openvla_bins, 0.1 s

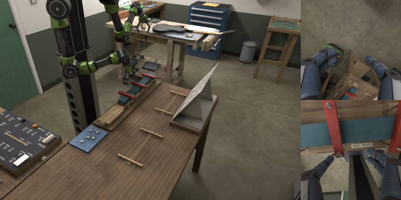R -153 -143 1605, -2 83 56, -48 49 -73, 82, tips 0 -51 146, 12 48 147, -12 48 147. L -68 -660 2067, -2 82 57, 100 1 2, 71, tips 0 45 145, 12 -43 146, -12 -44 146. Base. Camera 1787, 2 -82 -57

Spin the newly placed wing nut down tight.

129 129 127 128 128 128 164 128 128 128 128 128 128 128 128 128 128 128 128 128 128 128 144 128 128 128 128 128 128 128 128 128 128 128 128
